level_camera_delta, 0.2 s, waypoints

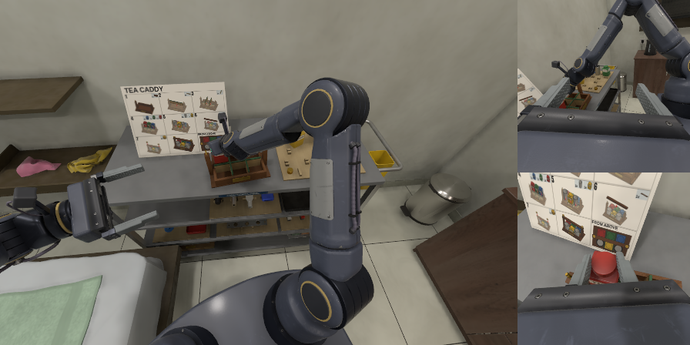R -158 543 598, -44 57 70, 84 0 54, 40. L -242 362 246, 87 7 49, 47 20 -86, 110. Base. Camera 691, 0 77 63, 100 0 0

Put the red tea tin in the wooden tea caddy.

R499516500500500500486 L500500500500500500500
